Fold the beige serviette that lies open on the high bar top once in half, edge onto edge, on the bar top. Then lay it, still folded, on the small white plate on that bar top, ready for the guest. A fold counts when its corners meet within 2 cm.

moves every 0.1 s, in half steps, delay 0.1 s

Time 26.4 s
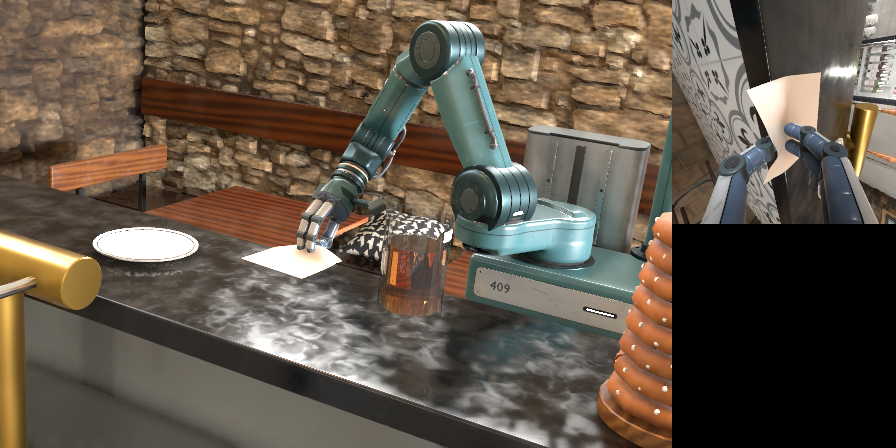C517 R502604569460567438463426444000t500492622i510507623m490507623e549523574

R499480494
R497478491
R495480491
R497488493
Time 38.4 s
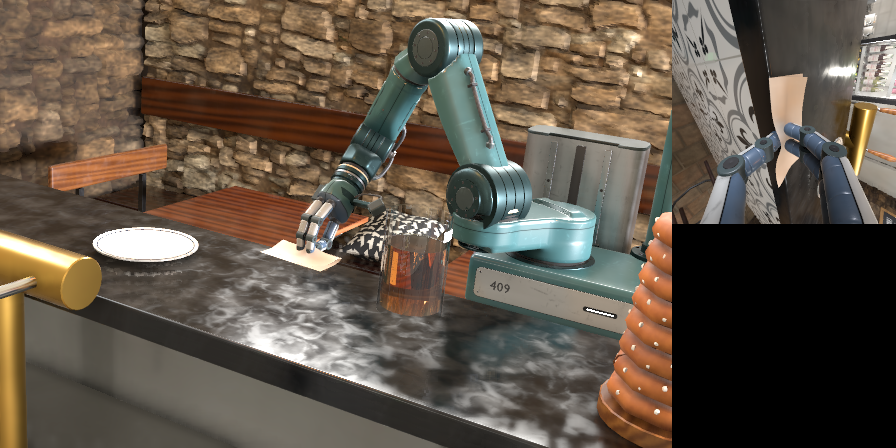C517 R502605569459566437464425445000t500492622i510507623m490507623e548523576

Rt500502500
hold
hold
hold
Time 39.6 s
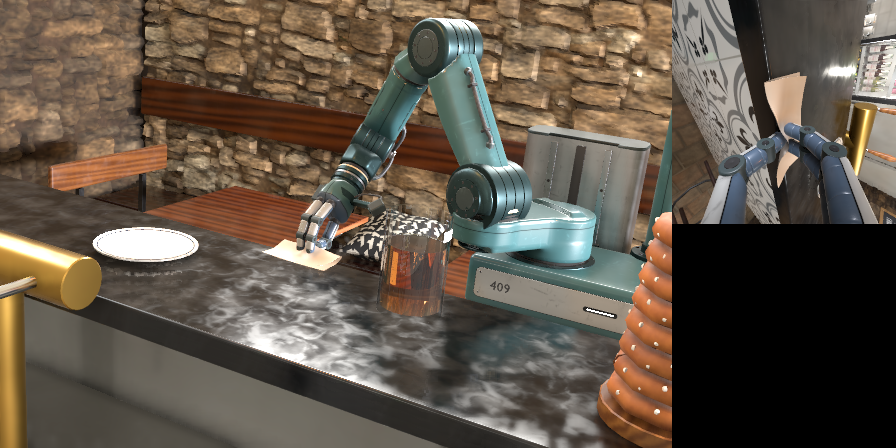C517 R502605569459566437464425445000t500495621i510507623m490507623e548523576

Rt500499501
R500494498
R500486498t500498501
R499480494
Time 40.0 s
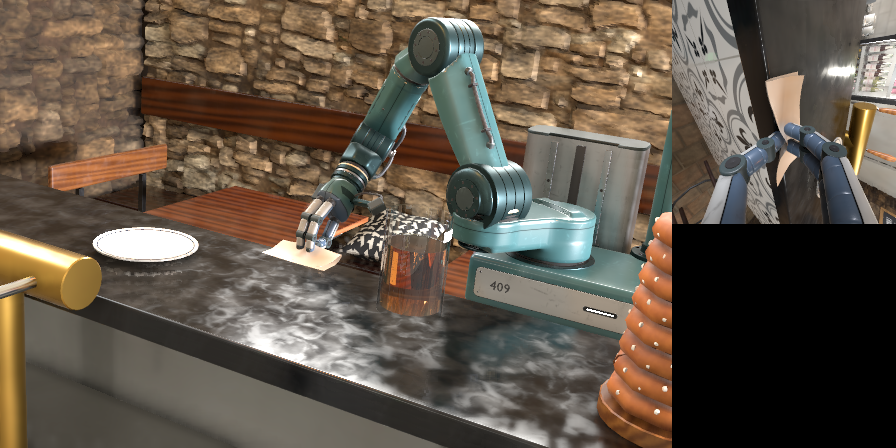C517 R502604569459566437464425445000t500494622i510507623m490507623e548522576

R495474491t500499500
R492472487t500501500
R496482489t500501500
hold
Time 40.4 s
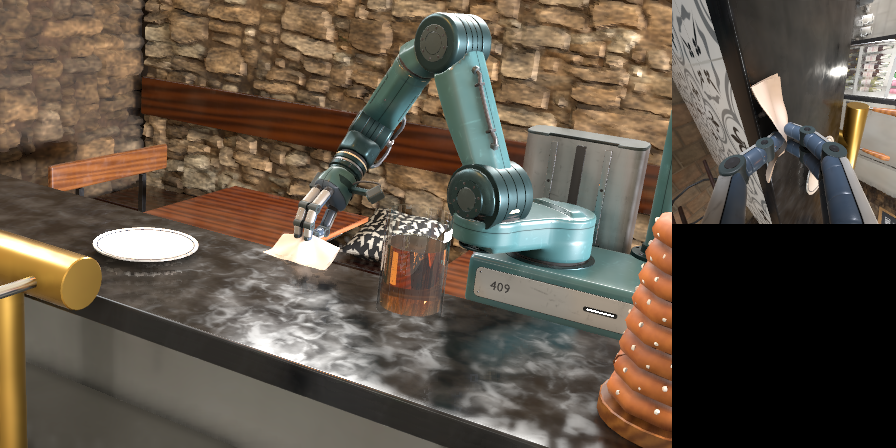C517 R500599567459567437464425444000t500493622i510507623m490507623e550520572

hold
hold
R500496498493500505500
R499494496486500510500
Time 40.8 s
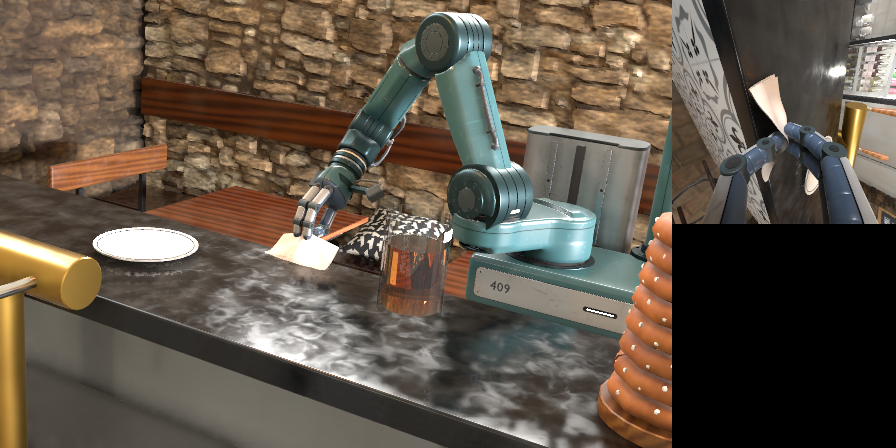C517 R500599566459566437464425445000t500494622i510507623m490507623e550520572

R495490493482500513500
R492486489482500513500
R488480486486500510500
R484476485491500505500
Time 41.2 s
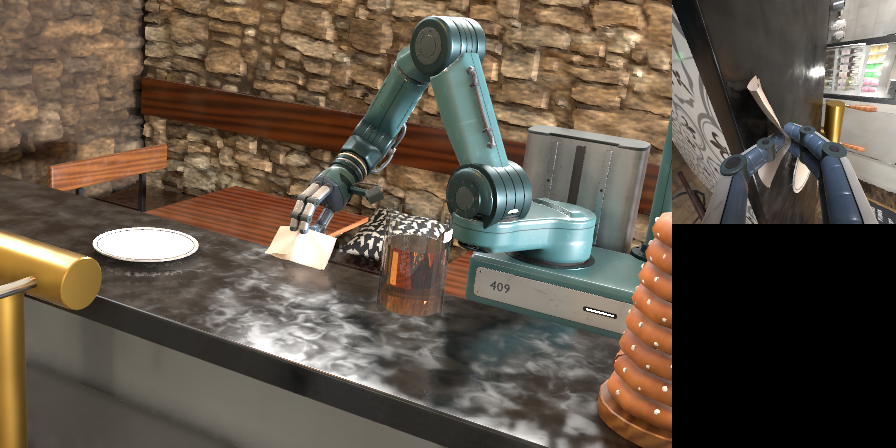C517 R499596564453553429471415455000t500494622i510507623m490507623e549522575

R484474485493500503500
R484476487498500502500
R487484492
R490490496
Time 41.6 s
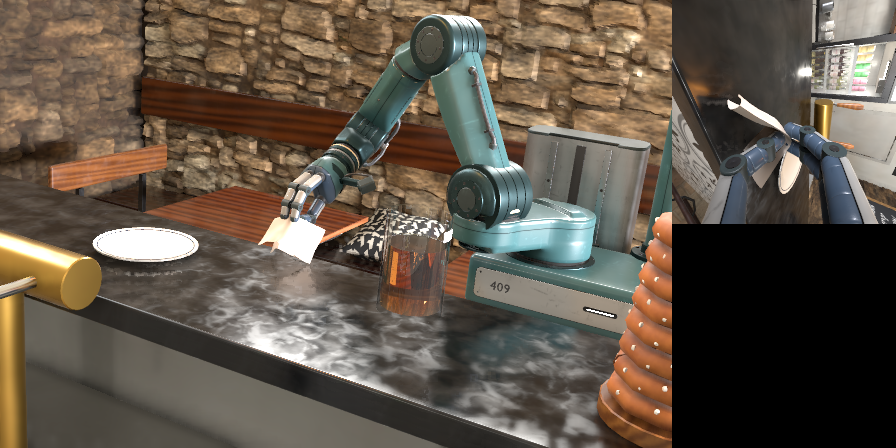C517 R495591562453550428473414458000t500494622i510507623m490507623e549521573

hold
hold
hold
hold
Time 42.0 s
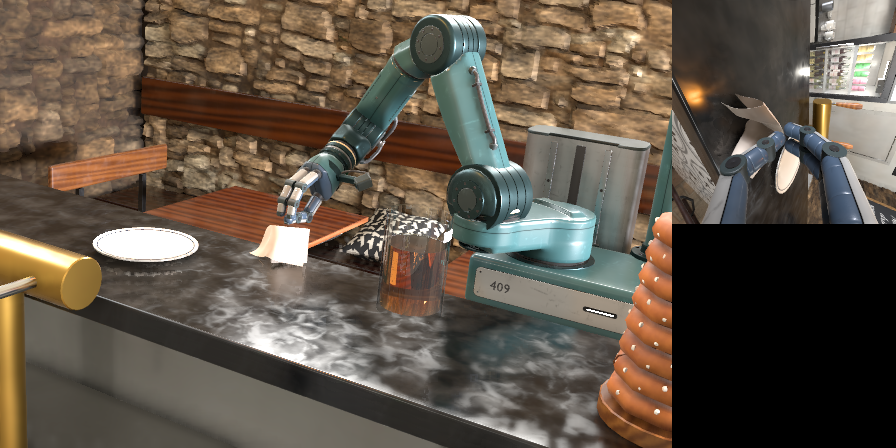C517 R494590561453550428473413458000t500494622i510507623m490507623e549521572

hold
hold
hold
hold
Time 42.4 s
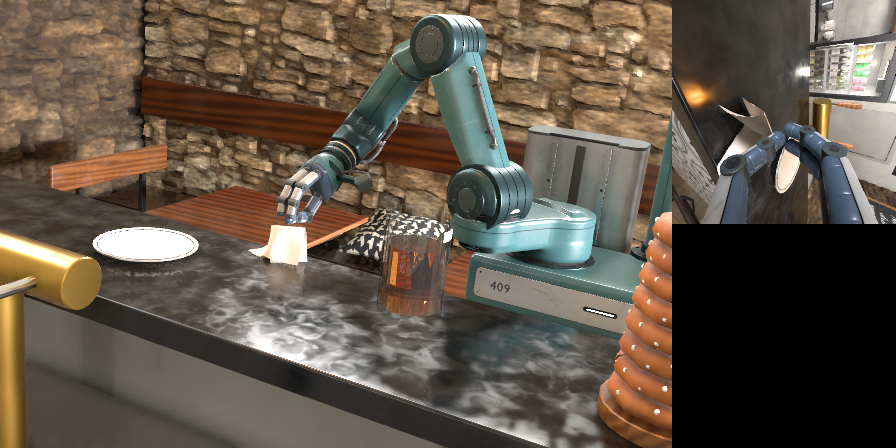C517 R494590561453550428473413458000t500494622i510507623m490507623e549521572

hold
hold
hold
hold
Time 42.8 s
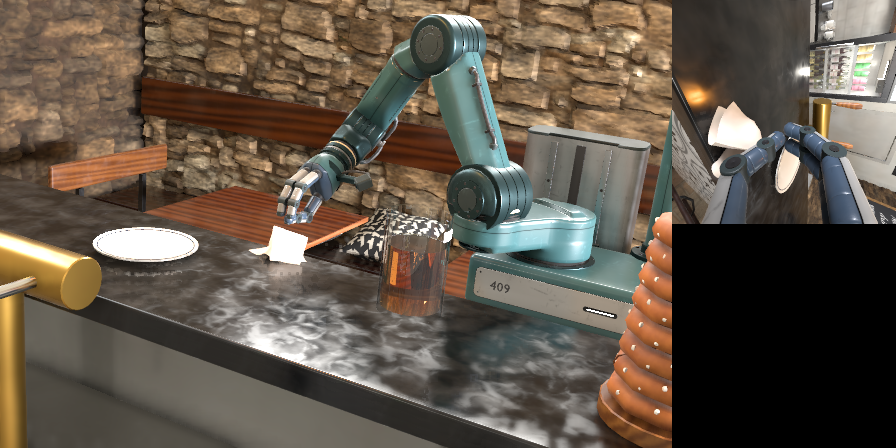C517 R494590561453550428473413458000t500494622i510507623m490507623e549521572

hold
hold
R501496504511498492500t500495500i500503500m500503500
R503492509525496484500t500487500i500511500m500511500
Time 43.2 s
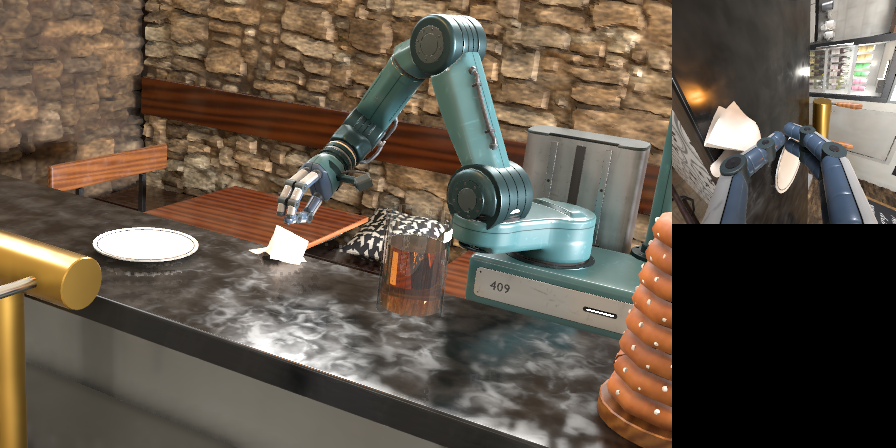C517 R494590562453551428472414457000t500494622i510507623m490507623e549521572

R503490509531496481500t500479500i500519500m500519500
R501492508531496481500t500481500i500519500m500519500
R501492508531496483500
R501492508531496483500t500494500
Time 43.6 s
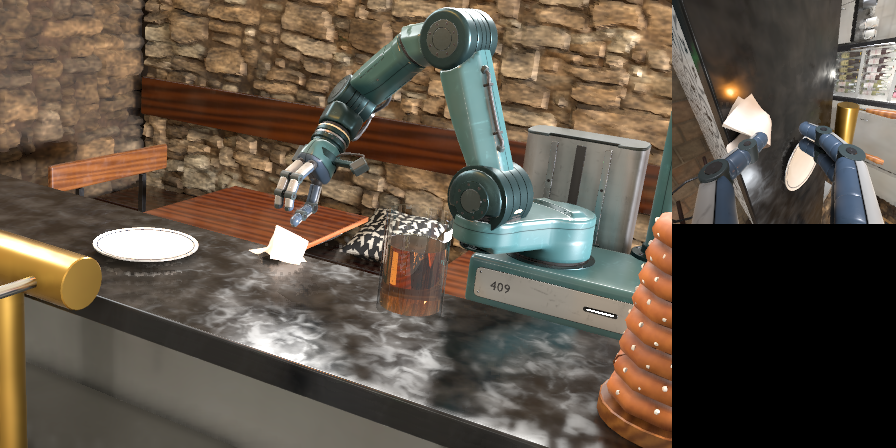C517 R494589564465573441462431438036t500474622i510524623m490524623e551518566

R501494506531498483500
R499494506531498483500
R499494506531496483500
R499496506533496483500
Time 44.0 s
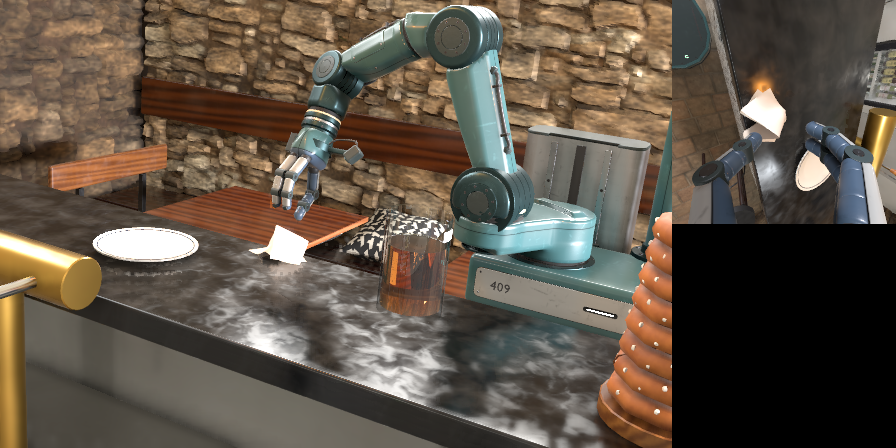C517 R494588566477589460456454423044t500471622i510528623m490528623e553517561

R499498504533496483500
R499498504531496483500
R499500504531496483500
R497500504533496483500
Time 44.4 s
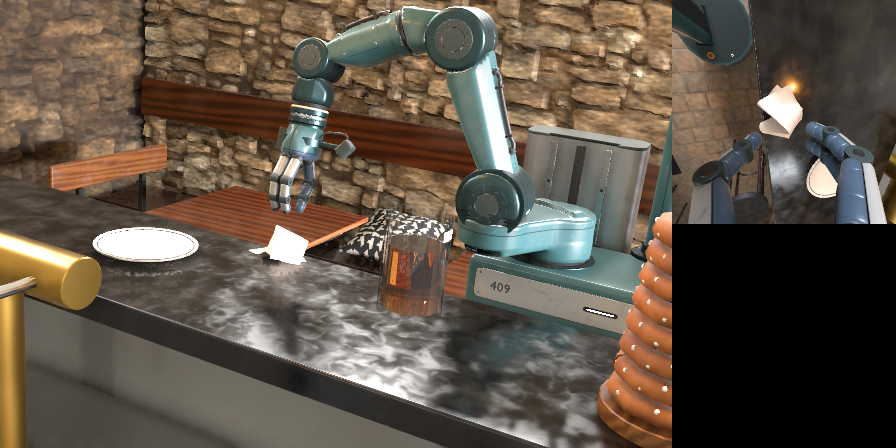C517 R494588568492599485454483413044t500470622i510529623m490528623e550518556

R498500502533496483500
R498502502533496485500
R498504502533496485500
R498504502528498486500
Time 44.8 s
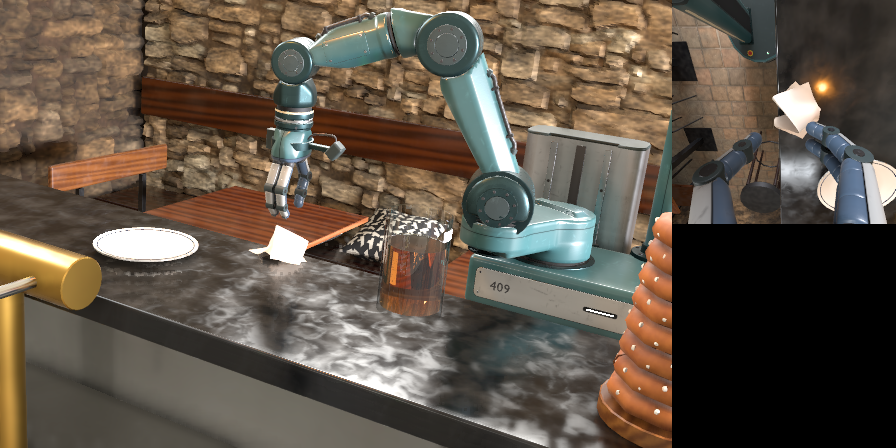C517 R493588568505599511457512411044t500470622i510529623m490528623e546520552

R500502502517498493500
R502500500507500497500
hold
hold
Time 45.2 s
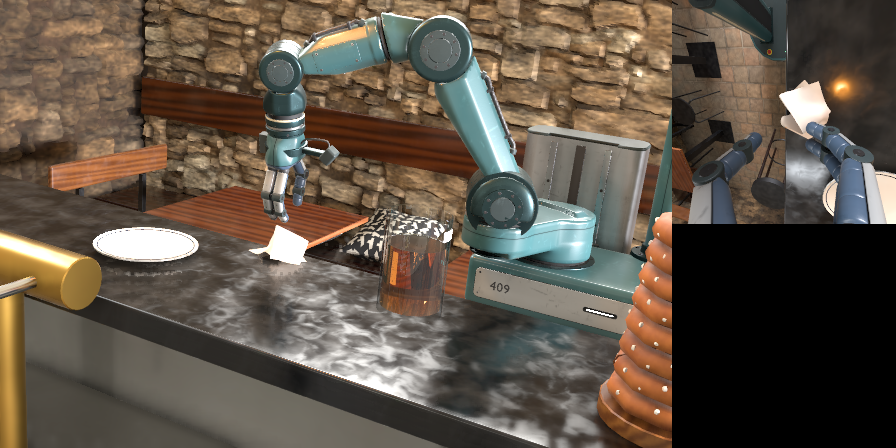C517 R493589568509598519457521412044t500470622i510529623m490528623e544521550

hold
hold
hold
R504500503
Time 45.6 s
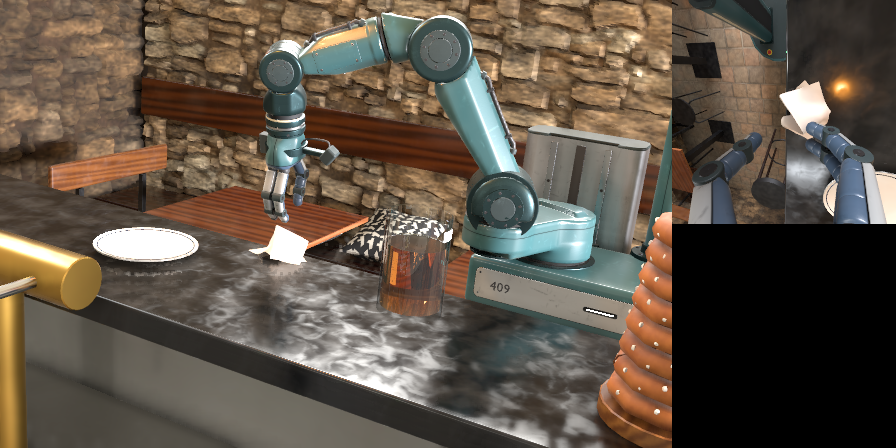C517 R493589568509598518457521412044t500470622i510529623m490528623e544521550

hold
hold
hold
R497502508500496500500
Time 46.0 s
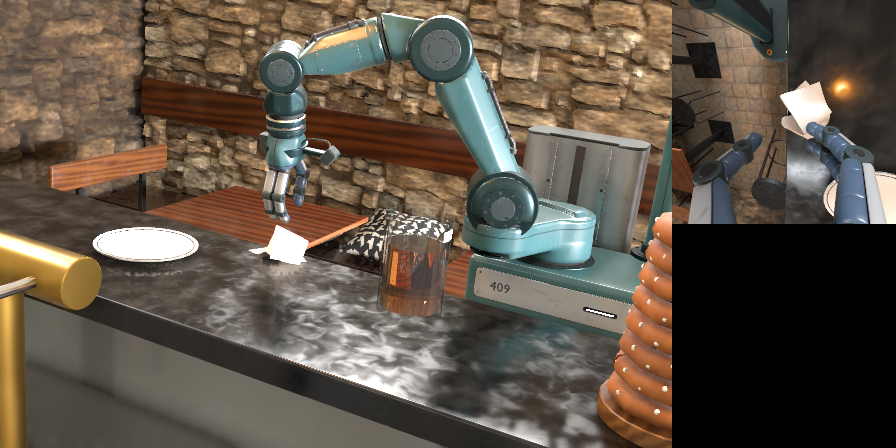C517 R493589569509598518457521412044t500470622i510529623m490528623e544521550

R492508511
R492512511500498500500
R497512508
R501512504
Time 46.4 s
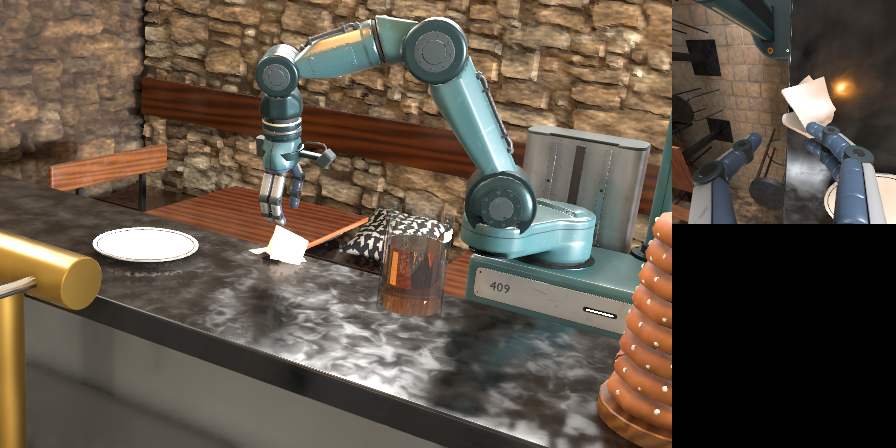C517 R491591570509598519459521411044t500470622i510529623m490528623e542522551

R506510501
R508506499
R513504496
R517506495
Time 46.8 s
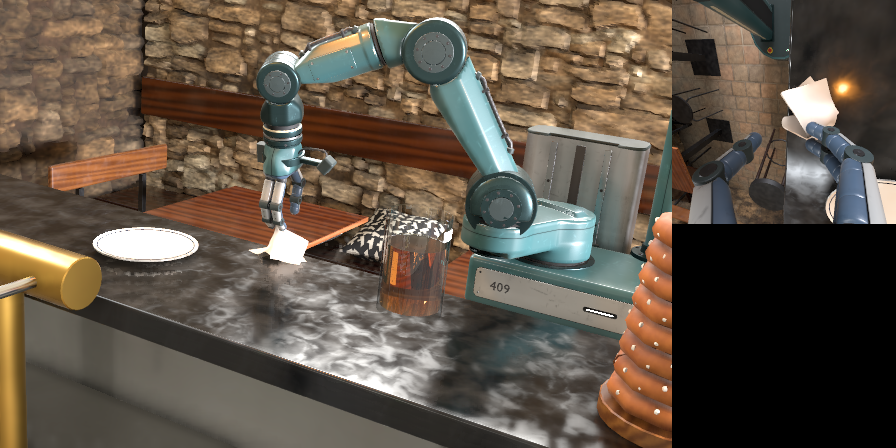C517 R492593570509598519459521411044t500470622i510529623m490528623e542521551

R519506493
R520504491
R522506489
R524506492
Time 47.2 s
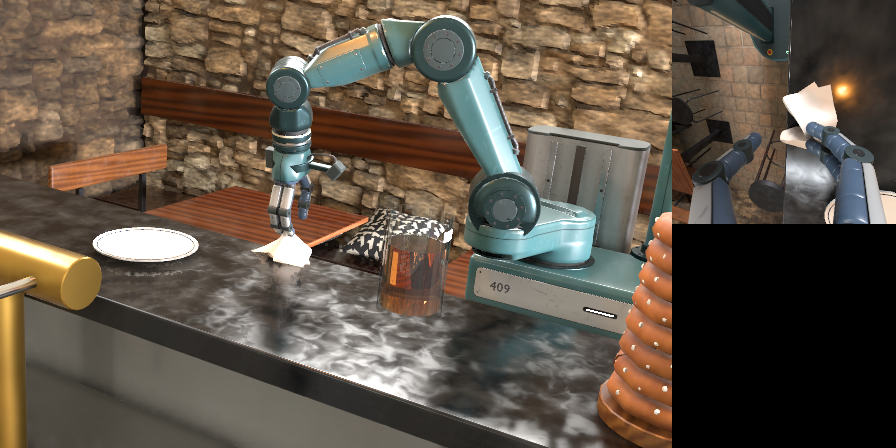C517 R496594568509598519459521411044t500470622i510529623m490528623e545521550

R523506494
R519506495
R517506497
R512506498
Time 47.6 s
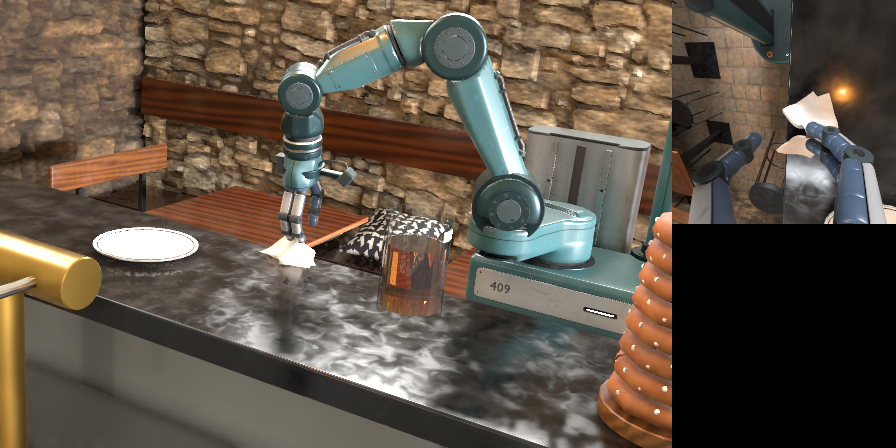C517 R500596566509598519459521411044t500470622i510529623m490528623e549519548

R508504499
hold
R502500502
hold
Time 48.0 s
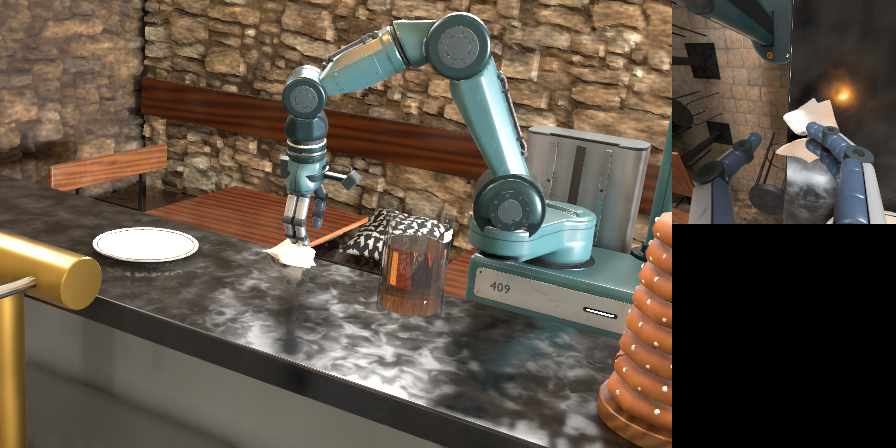C517 R501597566509598519459521411044t500470622i510529623m490528623e549519548

hold
R497500504
R493498505
R489498506
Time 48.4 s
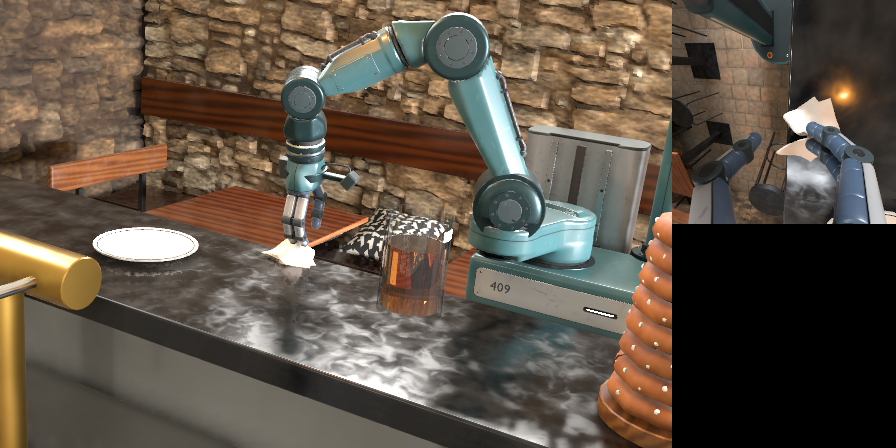C517 R500597567509598519459521411044t500470622i510529623m490528623e548519548

R487496508
R489492508
R491490507
R491486505
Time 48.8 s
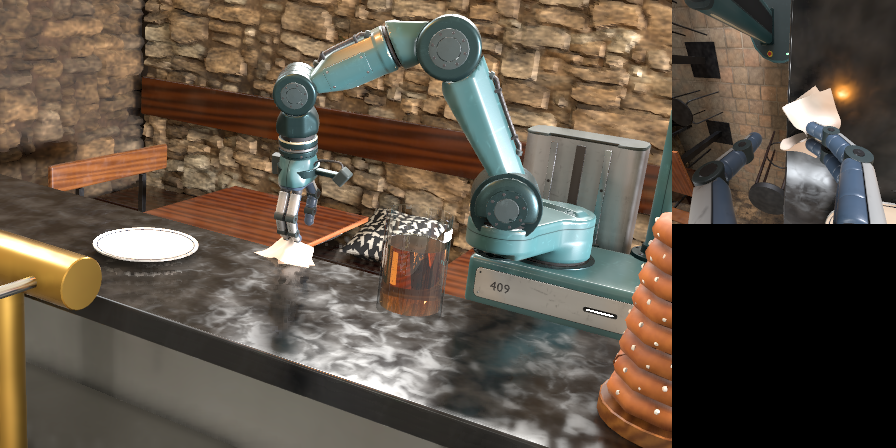C517 R498596568509598519459521411044t500470622i510529623m490528623e546520549

R493482503
R498476502
R500474500500496500500
R502482500498484500500
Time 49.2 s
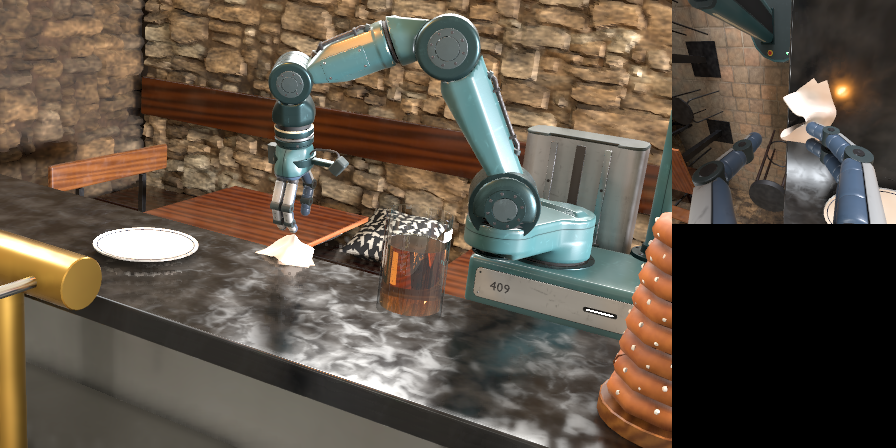C517 R496591568509598519460521411044t500470622i510529623m490528623e546520549

R504490501496472499500
R504492501496468499500
R502494500494466499500
R500494498494466499500
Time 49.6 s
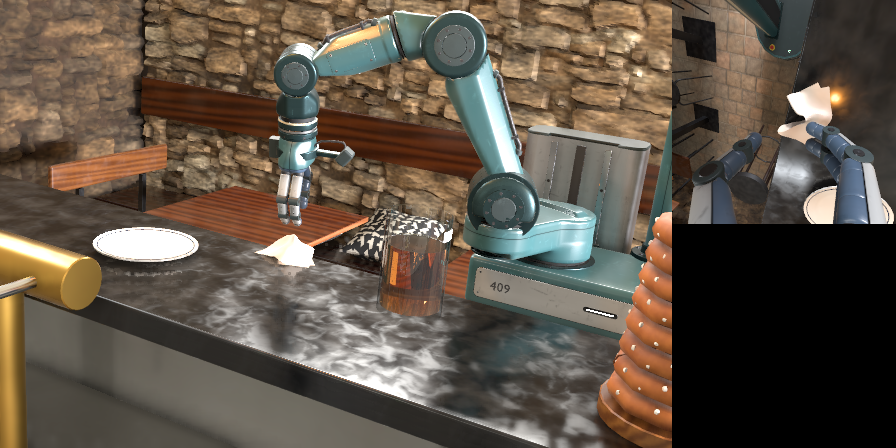C517 R496589568505598517483518403044t500470622i510529623m490528623e549518550

R502494498494466499500
R502496498494466497500
R502496498494466497500
R501496496494466499500
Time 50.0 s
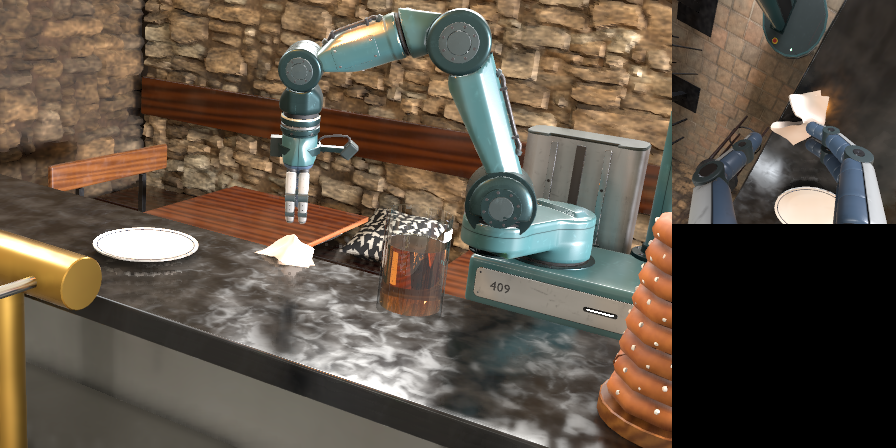C517 R496588567503599514506514401044t500470622i510529623m490528623e550518550

R501496496494466499500
R503498496494466499500
R503498496494466499500
R501498496494466499500
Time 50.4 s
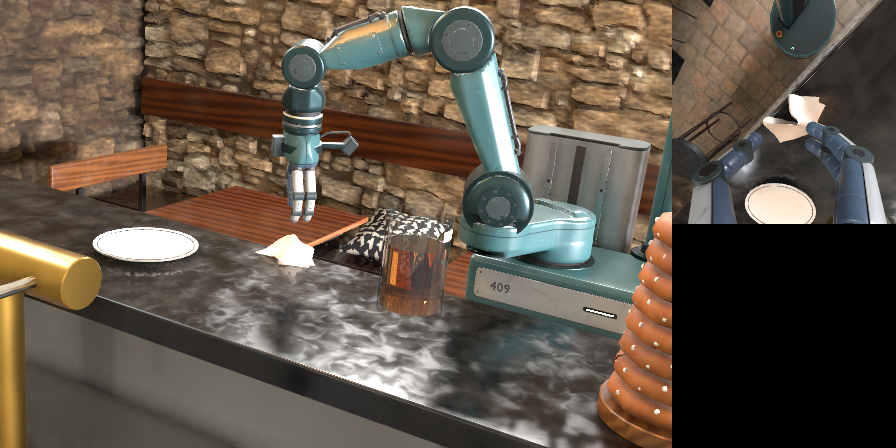C517 R496588566500600510531509406044t500470622i510529623m490528623e551517551

R501498496494466499500
R501500496494466499500
R503500496496466499500
R503500496494466499500
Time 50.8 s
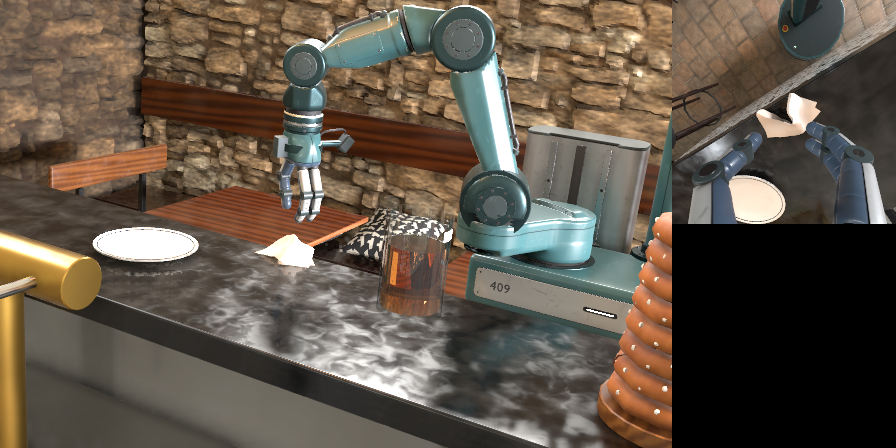C517 R496588564499600505558505419044t500470622i510529623m490528623e552516552

R503498496494466497500
R500498498494468497500
R500500500494470499500
R502500500496480499500
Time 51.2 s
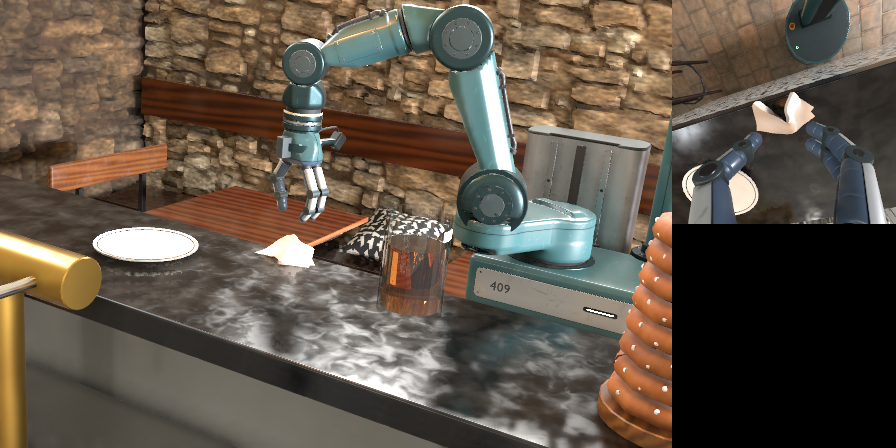C517 R496588564500600501575501433044t500470622i510529623m490528623e551516553

hold
hold
R502510502489504508500
R503522505475506516500
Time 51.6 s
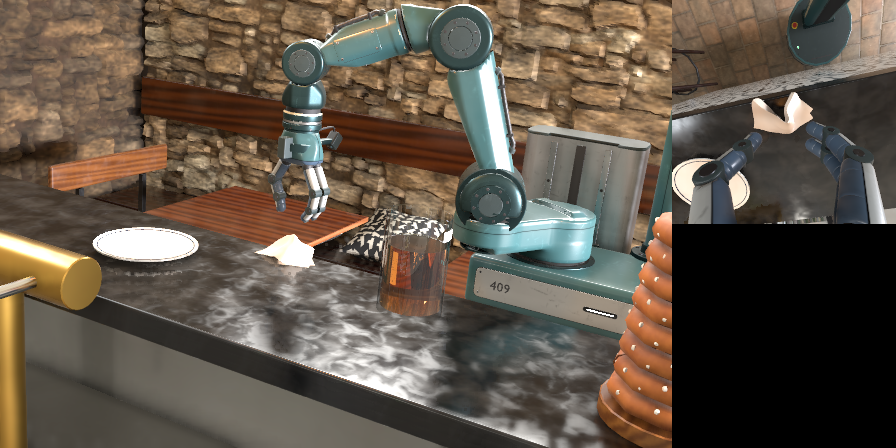C517 R496588563499600499578500438044t500470622i510529623m490528623e551516554

R503524507473508518500
R501522506473508518500
R502518502477506515500
R502512502484504512500e505496519
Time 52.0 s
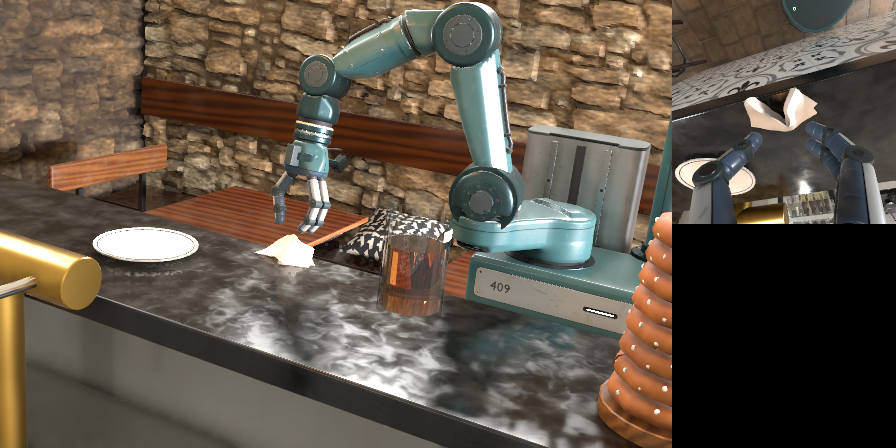C517 R495594564485597479575497434044t500470622i510529623m490528623e553515557

R498510500486502510500e506494539
R500512502487502508500e511494558
R505518507491502505500e506496550
R507524505e497498534
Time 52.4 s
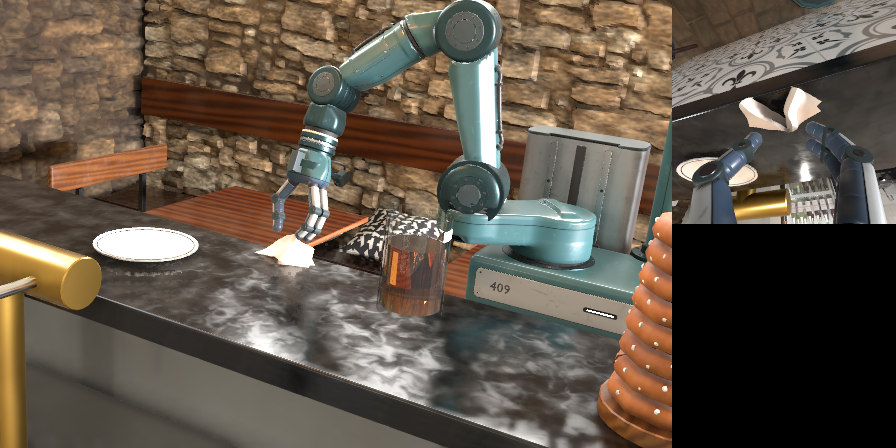C517 R495597564478593470574496433044t500470622i510529623m490528623e555514566

R504524499e490500527
R501522496e490502523
R500518498e491502517
R502514500e494502513
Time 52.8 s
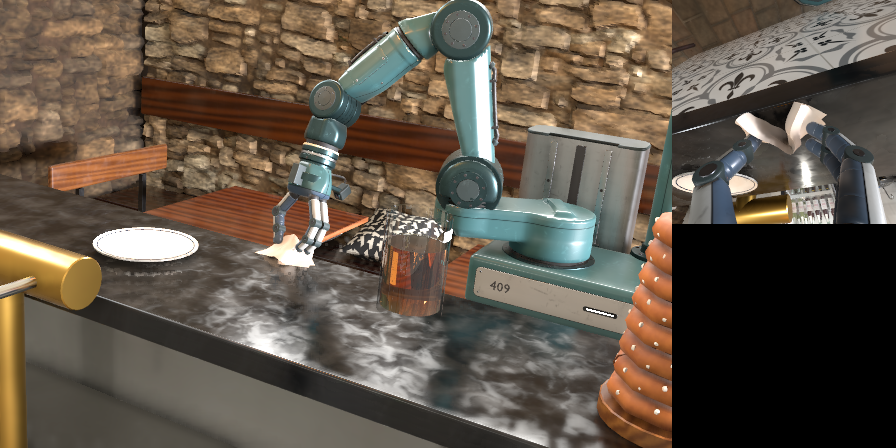C517 R495602564478593470574495432044t500470622i510529623m490528623e553514572

R504510499e496500512
R502508498e496500510
R502506498e496500510
R502504500
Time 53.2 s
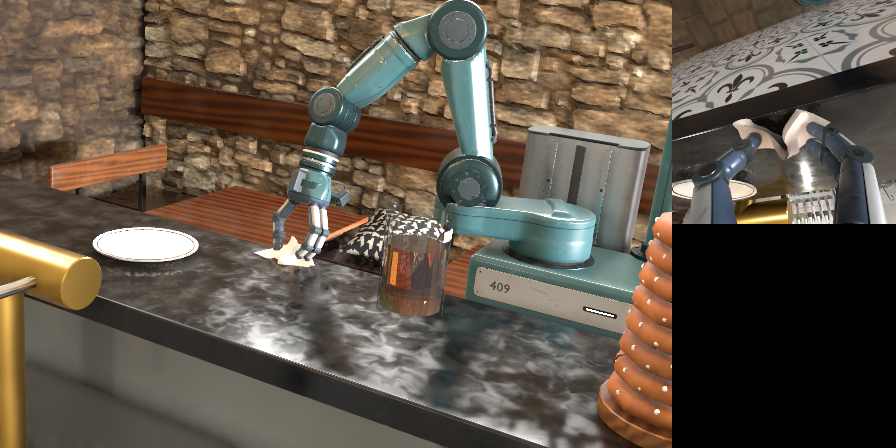C517 R495604564478593470574495432044t500470622i510529623m490528623e552515574

R500504500
hold
hold
R502504498498500500500i500500501
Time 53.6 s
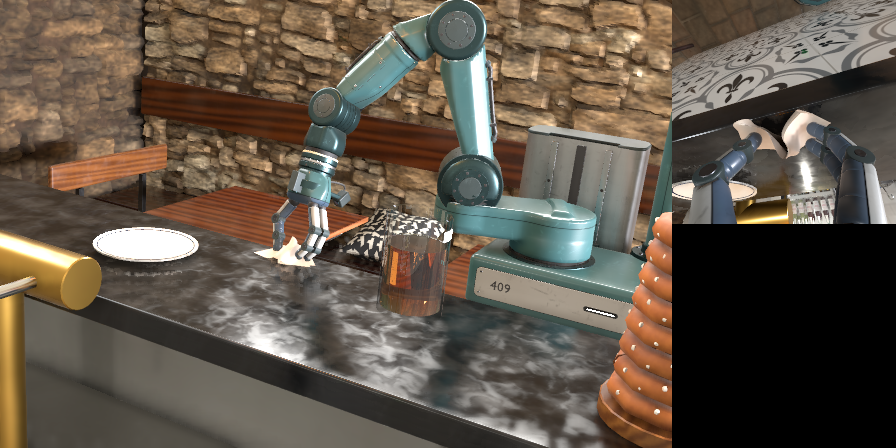C517 R495604564478593469574495432044t500470622i510529623m490528623e551515575

R502504498498500498500
R500504500498500498500
hold
R502504498
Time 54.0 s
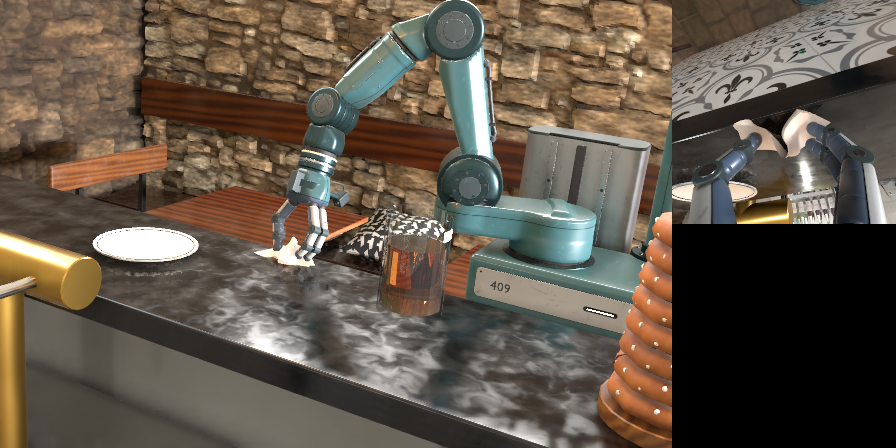C517 R495604564479593468573493432044t500471622i510529623m490528623e551515576

hold
R500500498
hold
Rt500499501
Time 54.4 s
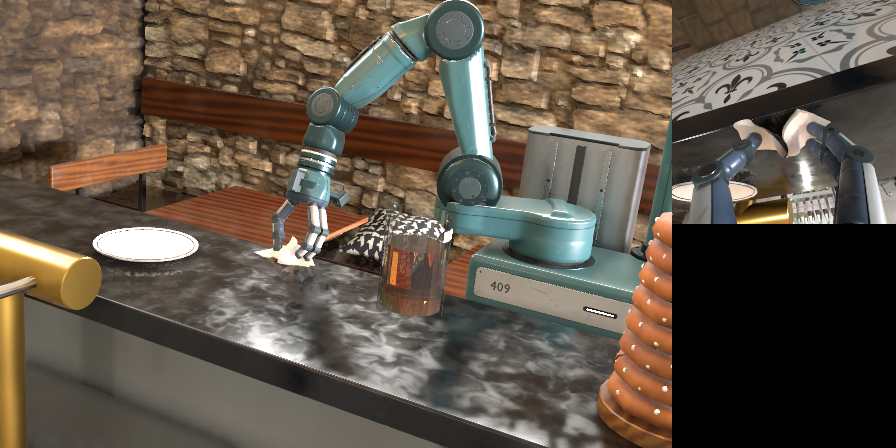C517 R495604564480593468573493432044t500471622i510529623m490528623e551515576

hold
hold
hold
hold
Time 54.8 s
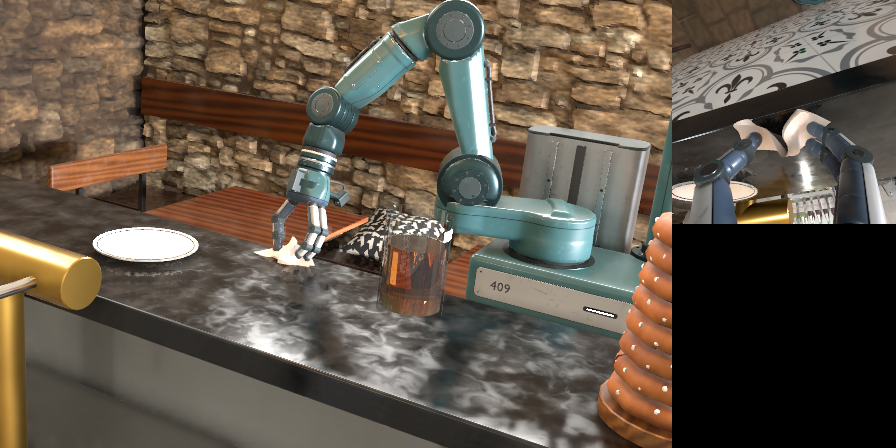C517 R495604564479593468573493432044t500471623i510529623m490528623e551515576

hold
hold
R502502498t500490500i500508500m500508500
R502504498500500500500t500481499i500514500m500514500
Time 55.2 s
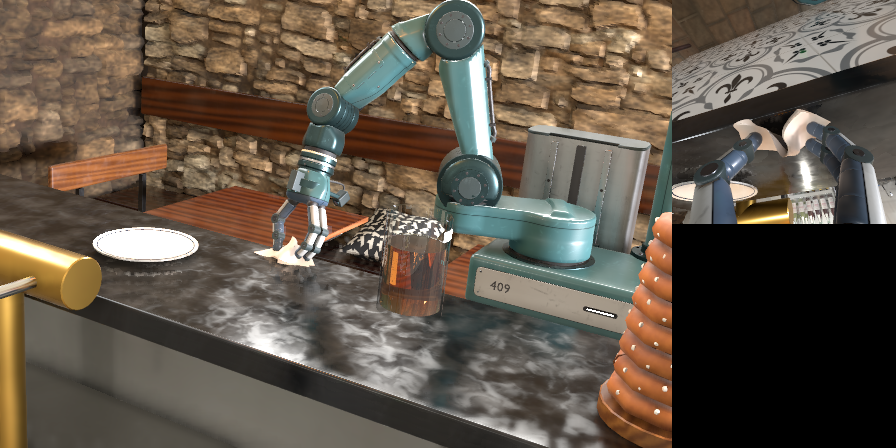C517 R495604564479593468573493432044t500471623i510529623m490529623e551515576

Rt500479499m500513500
R500504500500500500500t500480498
R500504500500500500500t500486498
hold
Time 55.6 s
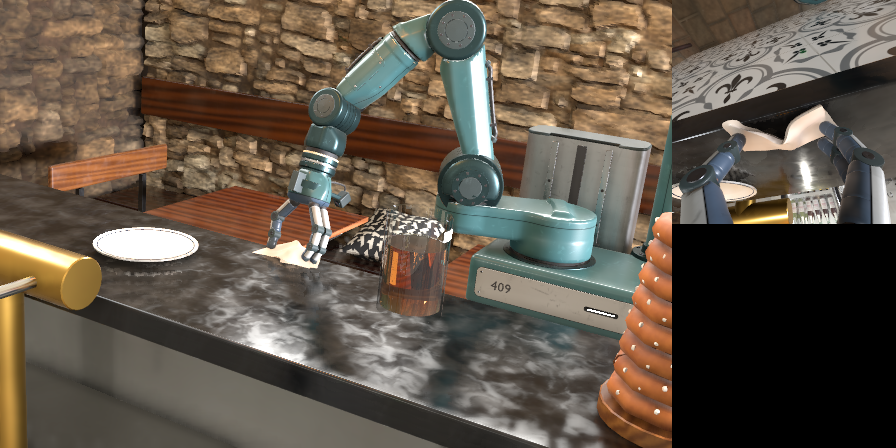C517 R495605564479593469573494432079t500449621i510542623m490542623e551515576

R500502498502500500500t500503501e501500506
Rt500508502e503500509
Rt500509502
R502502498t500508501
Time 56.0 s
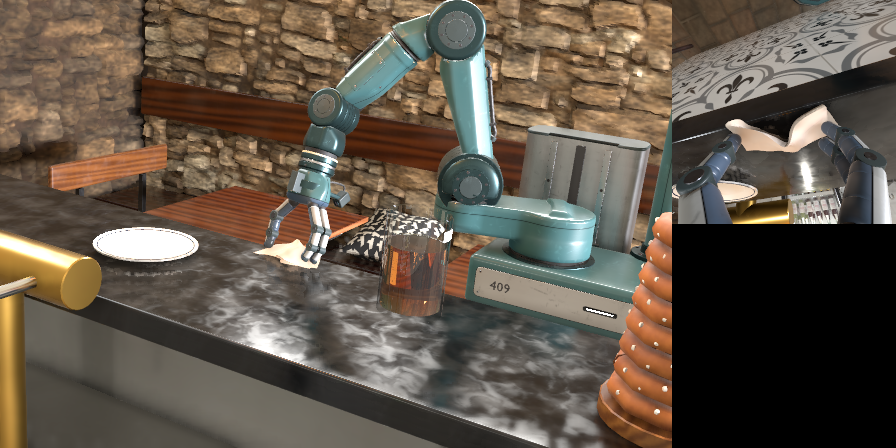C517 R495605564479593469573495432078t500450622i510544623m490542623e551515577

Ri500497500m500498500
Rt500511501i500493500m500494500
Rt500515500i500489500m500490500
hold
